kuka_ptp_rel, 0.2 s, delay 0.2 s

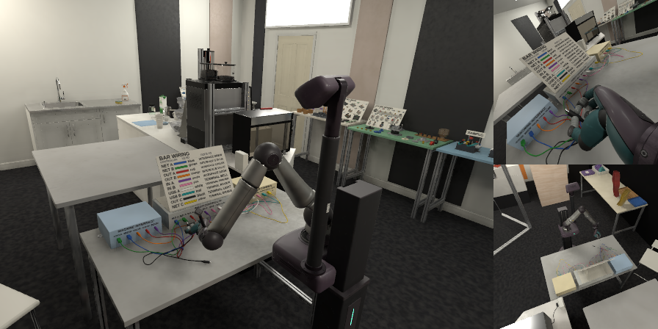R joints -69 42 5 103 99 -76 37, 409 396 197, 82 37 -44, 41 -91 0, 0, tips 18 35 106, 19 56 108, 7 45 62, -10 43 56, -22 42 50. Torso joints 704. Base. Camera -609 924 901, 73 -59 -34, -62 -79 4

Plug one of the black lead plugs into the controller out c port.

PTP_REL {A1 0.61, A2 -6.57, A3 -2.89, A4 5.43, A5 -12.00, A6 4.23, A7 5.15}
GRIP(0.0)
SET_thumb({thumb_x -0.1, thumb_y 1.9, thumb_z -0.5})
SET_index({index_x 0.6, index_y -2.0, index_z -0.9})
